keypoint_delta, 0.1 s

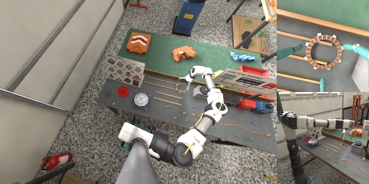R 490 1044 496, -1 100 0, 84 1 -54, 121, tips 0 -67 200, 58 34 200, -58 34 200. Base. Camera 1115, 0 93 37, 100 1 0

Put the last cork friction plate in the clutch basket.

R504508499492496504500502499t500500500i500500500m500500500
